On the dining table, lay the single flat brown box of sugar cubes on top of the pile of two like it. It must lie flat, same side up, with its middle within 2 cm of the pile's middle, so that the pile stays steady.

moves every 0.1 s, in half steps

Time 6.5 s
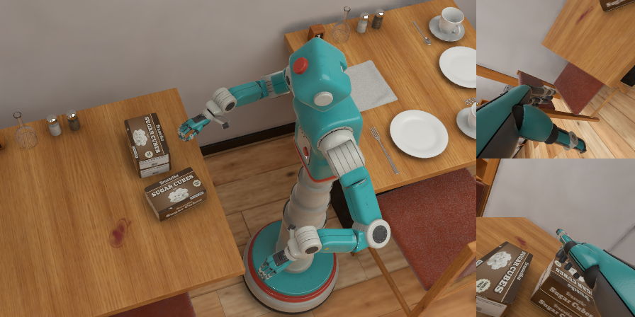C557 R484906526478585452411463475000t542563552i515553569m503555573r491552570l479545560e550898577 L544911425500600500594500533063t510508581i514431582m503430583r492430580l481431568e611891444

R503540500e497542500 L503540500e499540498
R501540502e496542501 L503540500e499540498
R501540502e496542501 L501540502e498540497
R501542502e497542500 L501542502e499540498
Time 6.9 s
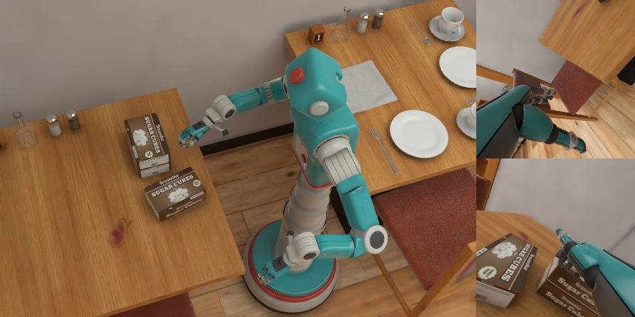C557 R484915526478585452411463474000t542563552i515553569m503555573r491552570l479545560e550907577 L544920425500600500594500533063t510508581i514431582m503430583r492430580l481431568e611900443

R501540502e497540500 L501540502e499540498
R503538500e496540501 L501538502e499540498
R503538500e496540501 L503540500e499540498
R501540502e496540501 L503540500e499540498
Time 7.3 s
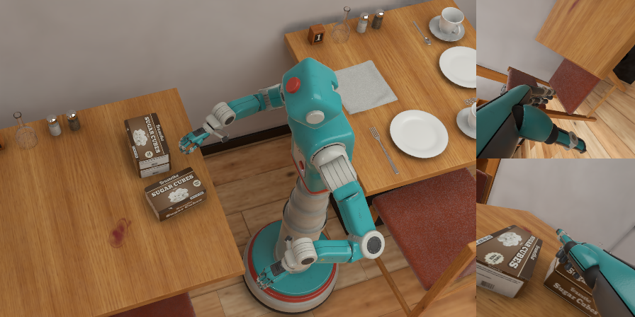C557 R484924526478585452411463475000t542563552i515553569m503555573r491552570l479545560e550916578 L544929425500600500594500533063t510508581i514431582m503430583r492430580l481431568e611908443

R501540502e496540501 L501538502e500538497
R501534502e494540502 L501534502e499536496
R501524502e492536503 L501526502e498534494
R503514500e494522502 L503514500e498522494
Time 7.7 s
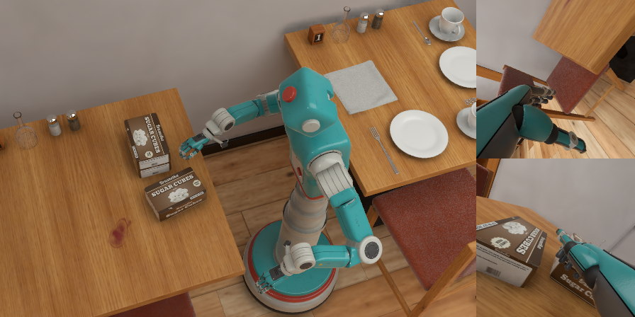C557 R484932526478585452411463475000t542563552i515553569m503555573r491552570l479545560e549924578 L544937425500600500594500533063t510508581i514431582m503430583r492430580l481431568e611916443

L503504500
hold
hold
hold
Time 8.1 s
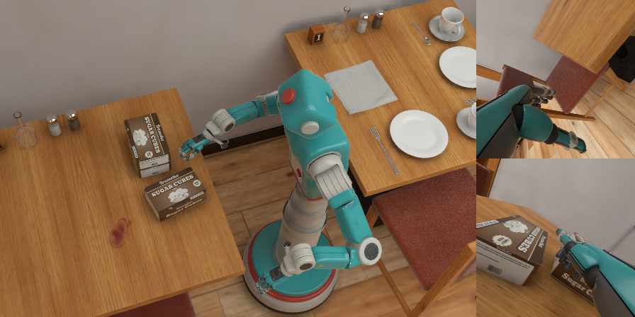C557 R484933526478585452411463475000t542563552i515553569m503555573r491552570l479545560e549925579 L544938425500600500594500533063t510508581i514431582m503430583r492430580l481431568e611917443

R499518498
R495534496 L501500502
R494546489
R499548483497500500500
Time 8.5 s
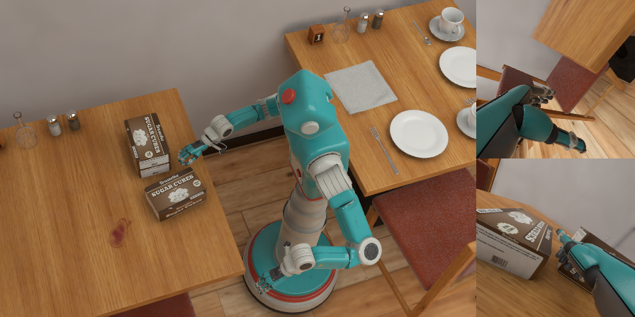C557 R483940524478585451411463475000t542563552i515553569m503555573r491552570l479545560e549926577 L544938425500600500594500533063t510508581i514431582m503430583r492430580l481431568e611917443

R517532469
R538512458494502499500
R550502444492504499500
R555500433492506499500
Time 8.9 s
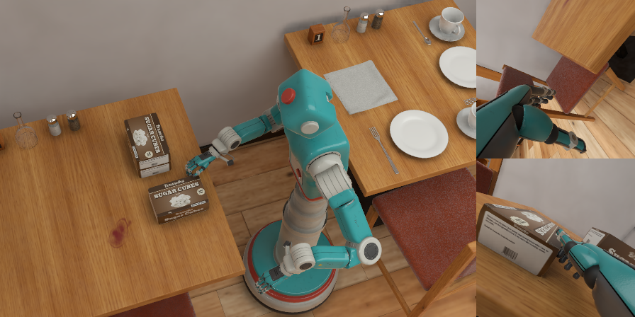C557 R489943516478583448410462477000t542563552i515553569m503555573r491552570l479545560e555931569 L544938425500600500594500533063t510508581i514431582m503430583r492430580l481431568e611917443

R550500424492506499500
R543500422492504499500e528518438
R533500427492504499500e510510457
R524498436492502499500e499506466
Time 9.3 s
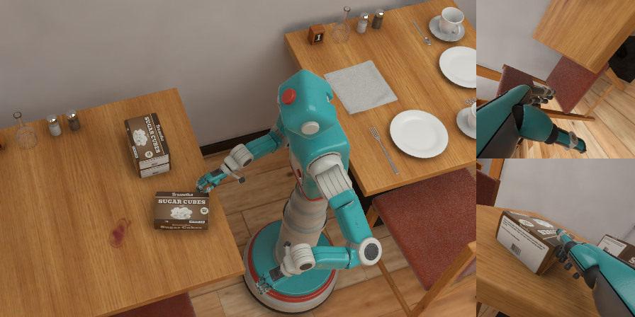C557 R498943500477580445409462483000t542563552i515553569m503555573r491552570l479545560e562936557 L544938425500600500594500533063t510508581i514431582m503430583r492430580l481431568e611917443

R517498449493502500500e494504472
R511498464494502499500e491502482
R506492485e489500498
R505482504e486498511
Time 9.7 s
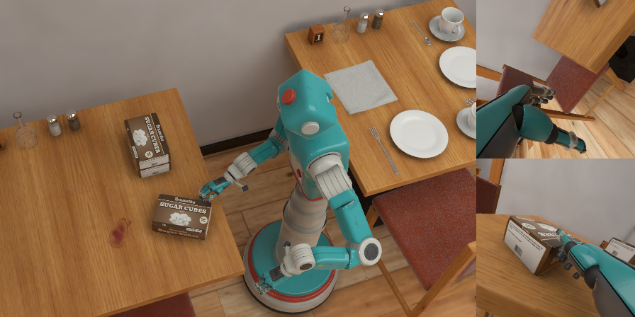C557 R501943492476578442409462486000t542563552i515552569m503555573r491552570l479545560e561936553 L544938425500600500594500533063t510508581i514431582m503430583r492430580l481431568e611917443

R503464510i501502501e473496518
R502450506i500501500e466496511
R501454504
R502468503
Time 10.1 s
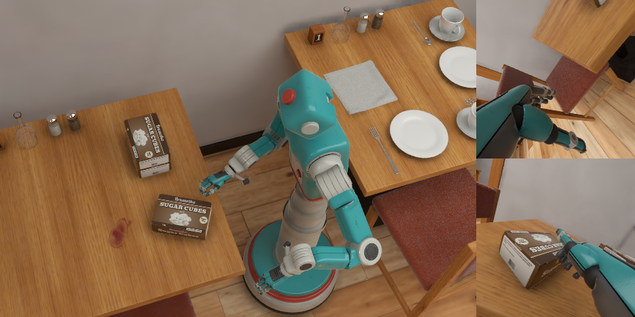C557 R501934493476578442409462486000t542563552i515554569m503555573r491552570l479545560e556935555 L544938425500600500594500533063t510508581i514431582m503430583r492430580l481431568e611917443

R502482503
hold
hold
Ri500499500
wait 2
R500500503
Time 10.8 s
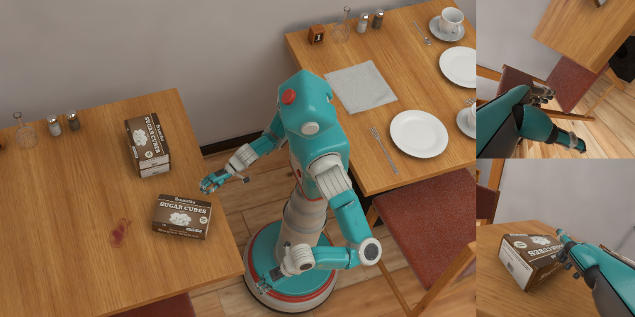C557 R501932493476578442409462486000t542563552i515553569m503555573r491552570l479545560e555935555 L544938425500600500594500533063t510508581i514431582m503430583r492430580l481431568e611917443

R498500501
hold
hold
hold
R491500492504494502500
